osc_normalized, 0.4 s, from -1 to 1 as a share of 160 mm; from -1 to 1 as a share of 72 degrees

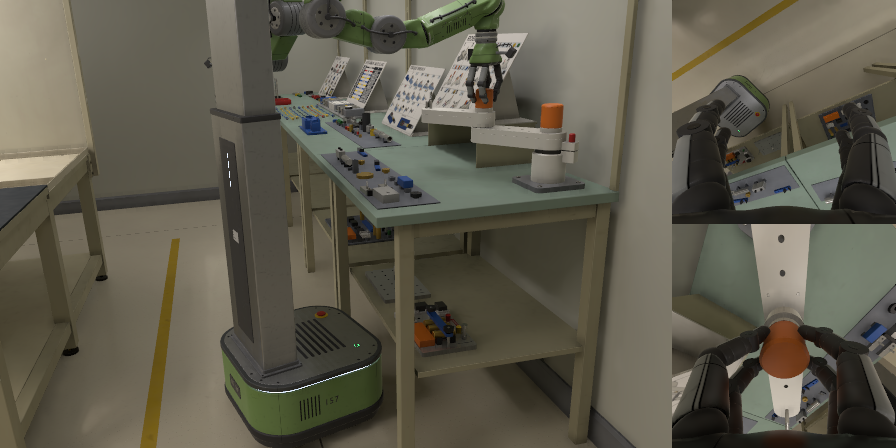R 500 -281 1007, 0 0 -100, -95 -33 0, 29, tips 19 -22 145, 18 23 146, -18 23 145, -18 -22 145. L 22 539 992, 0 0 -100, 68 73 0, 126, tips 18 74 147, 18 -74 147, -18 -74 147, -18 74 147. Base. Camera -660 -1601 1196, 43 85 -30, 88 -47 -4

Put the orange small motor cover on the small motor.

[-0.003, 0.002, 0.022, 0.000, 0.000, 0.000, 0.78, 0.005, -0.055, 0.031, -0.006, 0.074, 0.038, -0.006, 0.075, 0.045, -0.006, -0.075, 0.038, 0.002, 0.000, 0.000, 0.000, 0.000, 0.000, -1.00, 0.000, 0.000, 0.000, 0.000, 0.000, 0.000, 0.000, 0.000, 0.000, 0.000, 0.000, 0.000, 0.000, 0.000, 0.000]
